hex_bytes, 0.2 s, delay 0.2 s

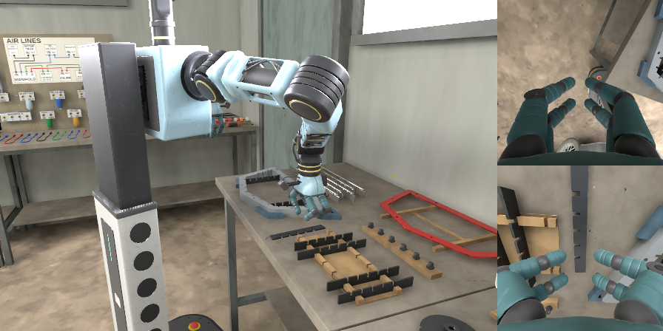R 158 431 896, 1 100 0, -37 0 93, 31, tips 19 -24 109, 19 24 109, -19 24 109, -19 -24 109. L -157 303 1483, 0 100 0, 62 0 -78, 13, tips 19 14 131, 19 -14 131, -19 -14 131, -19 15 131. Base. Camera 467, -1 29 96, 100 2 0

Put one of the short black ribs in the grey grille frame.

8027F78CD800800800B7C800800800800800800800800800800800800800800800800800800E37800800800800800800800800800800800800800800800
